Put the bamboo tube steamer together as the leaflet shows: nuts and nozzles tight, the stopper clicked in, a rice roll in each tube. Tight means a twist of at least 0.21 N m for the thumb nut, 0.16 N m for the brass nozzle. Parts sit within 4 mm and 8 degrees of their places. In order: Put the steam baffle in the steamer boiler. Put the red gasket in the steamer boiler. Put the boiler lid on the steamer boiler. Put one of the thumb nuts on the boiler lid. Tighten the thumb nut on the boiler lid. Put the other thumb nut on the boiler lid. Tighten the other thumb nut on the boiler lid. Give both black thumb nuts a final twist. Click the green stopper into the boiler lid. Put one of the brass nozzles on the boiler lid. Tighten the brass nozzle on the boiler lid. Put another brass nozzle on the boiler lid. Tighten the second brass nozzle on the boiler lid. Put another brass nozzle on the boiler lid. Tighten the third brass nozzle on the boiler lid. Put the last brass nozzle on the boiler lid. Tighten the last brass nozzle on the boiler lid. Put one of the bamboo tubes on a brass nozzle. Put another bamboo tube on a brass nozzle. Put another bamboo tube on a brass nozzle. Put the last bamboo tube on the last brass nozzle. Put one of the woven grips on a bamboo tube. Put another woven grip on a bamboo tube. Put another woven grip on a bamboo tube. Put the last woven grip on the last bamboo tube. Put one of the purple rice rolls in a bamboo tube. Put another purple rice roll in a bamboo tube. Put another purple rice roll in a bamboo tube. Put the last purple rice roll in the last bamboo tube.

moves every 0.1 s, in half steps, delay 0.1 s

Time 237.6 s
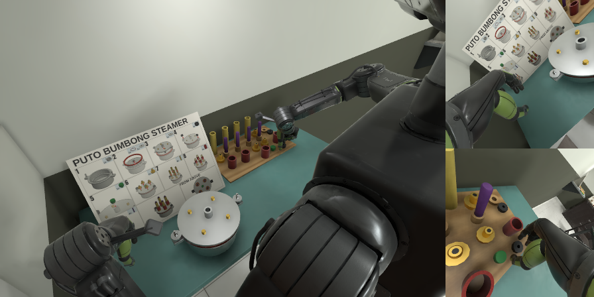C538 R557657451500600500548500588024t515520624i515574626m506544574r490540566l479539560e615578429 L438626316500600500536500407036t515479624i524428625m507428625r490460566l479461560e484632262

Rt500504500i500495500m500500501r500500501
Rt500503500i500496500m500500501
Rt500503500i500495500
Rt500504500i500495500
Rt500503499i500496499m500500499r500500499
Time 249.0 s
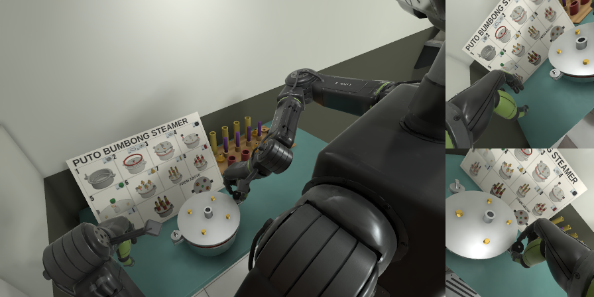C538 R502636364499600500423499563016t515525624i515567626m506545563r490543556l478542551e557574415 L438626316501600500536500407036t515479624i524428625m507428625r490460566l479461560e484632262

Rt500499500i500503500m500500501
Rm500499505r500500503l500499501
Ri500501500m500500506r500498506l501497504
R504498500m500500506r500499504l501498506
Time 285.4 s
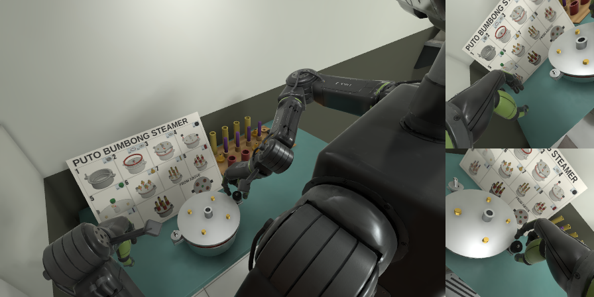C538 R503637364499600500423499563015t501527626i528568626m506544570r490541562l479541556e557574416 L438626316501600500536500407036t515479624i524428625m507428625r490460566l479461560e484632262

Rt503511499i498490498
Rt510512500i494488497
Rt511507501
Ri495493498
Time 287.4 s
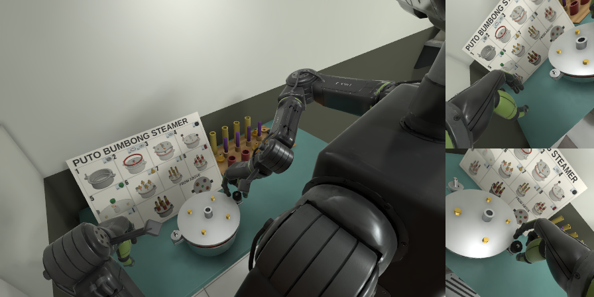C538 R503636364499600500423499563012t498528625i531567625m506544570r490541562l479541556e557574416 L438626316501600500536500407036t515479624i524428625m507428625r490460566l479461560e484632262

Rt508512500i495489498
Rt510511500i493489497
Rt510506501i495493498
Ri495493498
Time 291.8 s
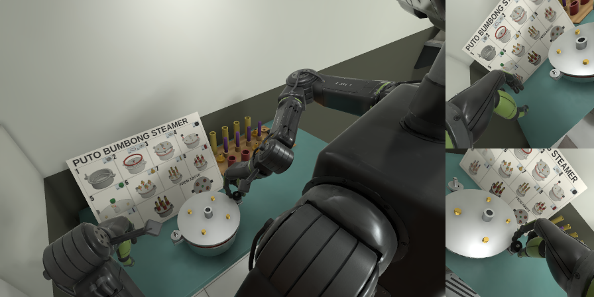C538 R503637364499600500423499563003t500535625i530560626m506544570r490541562l479541556e557574416 L438626316501600500536500407036t515479624i524428625m507428625r490460566l479461560e484632262

Rt512506499i493494497
Rt513507498i493493497
Rt513508498i493492497
Rt512510497i493491497
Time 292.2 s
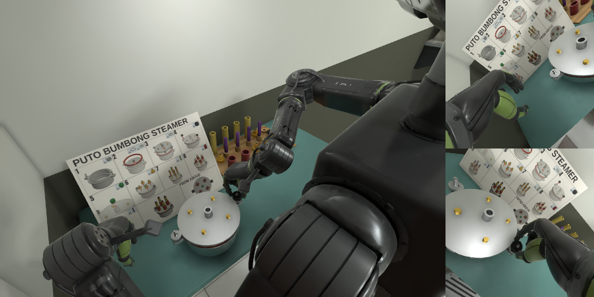C538 R503637364499600500423499563010t506530625i523565626m506544570r490541562l479541556e557574416 L438626316501600500536500407036t515479624i524428625m507428625r490460566l479461560e484632262

Rt511511497
hold
Rt504498500i498503500
Rt503496500i499506500
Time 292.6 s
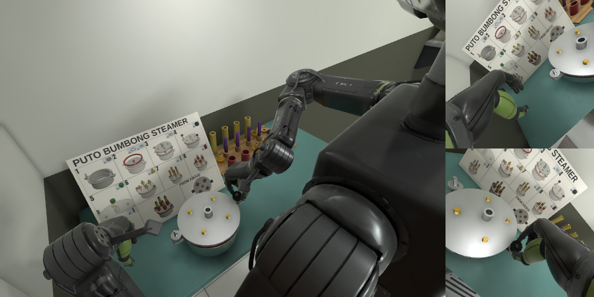C538 R503637365499600500423499563013t514528626i515566625m506544570r490541562l479541556e558574416 L438626316501600500536500407036t515479624i524428625m507428625r490460566l479461560e484632262

Rt500496500i500505500
Rt493499500i507503500
Rt485503500i513497500
Rt483508499i516493500
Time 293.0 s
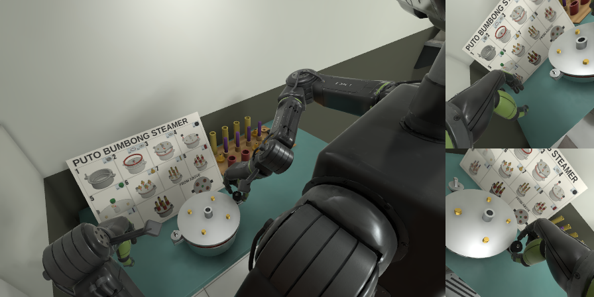C538 R503637364499600500423499563019t511524626i519572626m506544570r490541562l479541556e557574416 L438626316501600500536500407036t515479624i524428625m507428625r490460566l479461560e484632262

Rt488509498i511491499
Rt497510499i503491499
Rt506511499i496489498
Rt509512500i493489498
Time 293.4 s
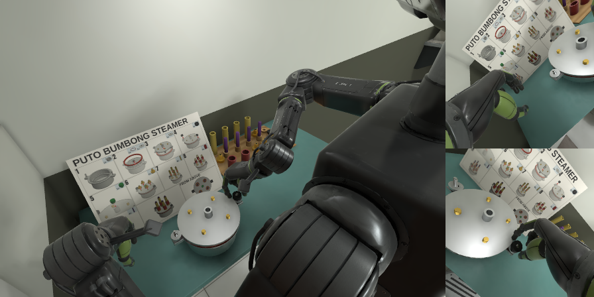C538 R503637364499600500423499563004t498534625i532562625m506544570r490541562l479541556e557574416 L438626316501600500536500407036t515479624i524428625m507428625r490460566l479461560e484632262

Rt510506501i495492498
Ri495493498
Rt511506500i494493497
Rt511506499i493494497
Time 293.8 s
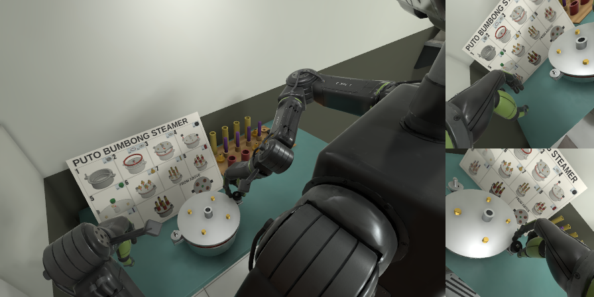C538 R503637364499600500423499563004t501534625i529561626m506544570r490541562l479541556e557574416 L438626316501600500536500407036t515479624i524428625m507428625r490460566l479461560e484632262

Rt512507498i492493497
Rt513508497i493492497
Rt512509497i493492497
Rt512511497i495491497
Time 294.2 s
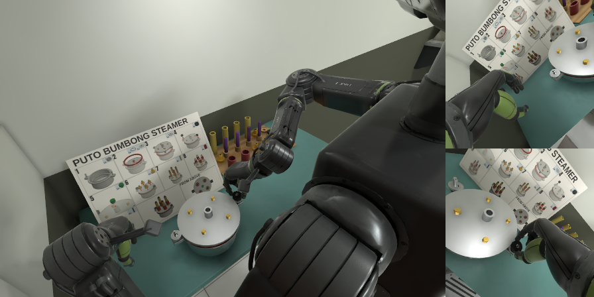C538 R503637365499600500423499563011t508529625i521565626m506544570r490541562l479541556e557574416 L438626316501600500536500407036t515479624i524428625m507428625r490460566l479461560e484632262

hold
Rt504499500i497502500
Rt502496499i498505500
Rt501495499i499505500
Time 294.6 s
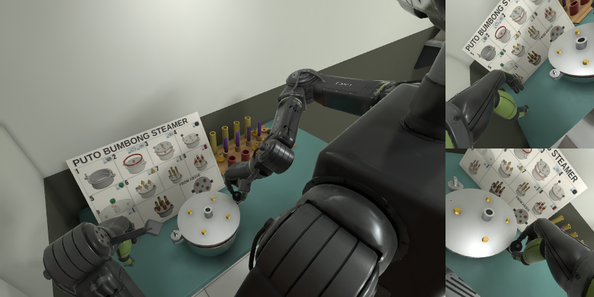C538 R503637365499600500423499563014t515527626i515568625m506544570r490541562l479541556e558574416 L438626316501600500536500407036t515479624i524428625m507428625r490460566l479461560e484632262

Rt496497500i504503500
Rt488501500i511499500
Rt483506500i516494500
Rt485509499i515492500
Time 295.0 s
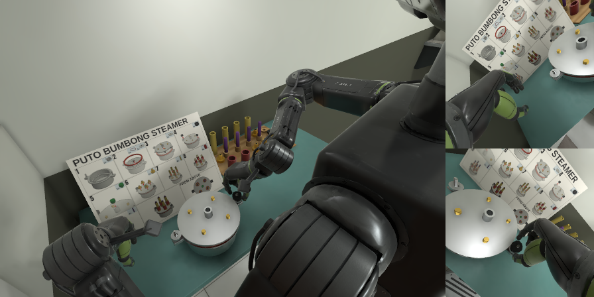C538 R503637364499600500423499563018t508524625i522571626m506544570r490541562l479541556e557574416 L438626316501600500536500407036t515479624i524428625m507428625r490460566l479461560e484632262

Rt493509499i507491499
Rt503511500i498490499
Rt509512500i493489498
Rt511508501
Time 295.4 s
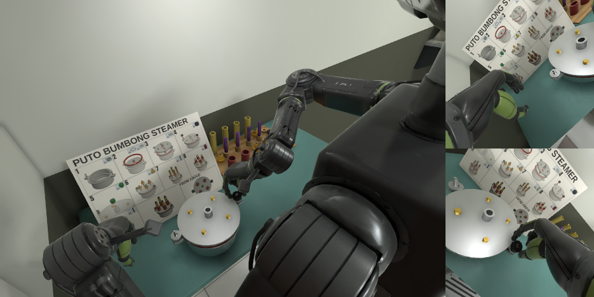C538 R503637364499600500423499563003t499535625i531561625m506544570r490541562l479541556e557574416 L438626316501600500536500407036t515479624i524428625m507428625r490460566l479461560e484632262

hold
Rt510506500i495493497
Rt511506499i494493497
Rt512506498i492494496
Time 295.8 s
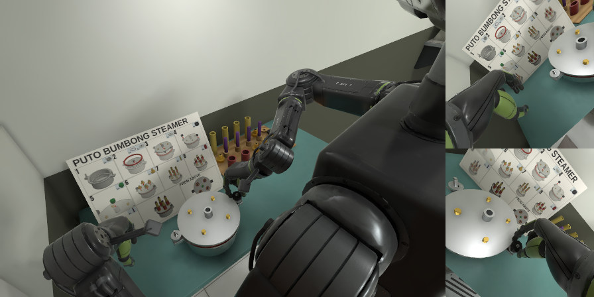C538 R503637364499600500423499563005t501534625i529562626m506544570r490541562l479541556e557574416 L438626316501600500536500407036t515479624i524428625m507428625r490460566l479461560e484632262

Rt513507498i492493497
Rt513509497i492492497
Rt512510497i493491497
Rt511511497
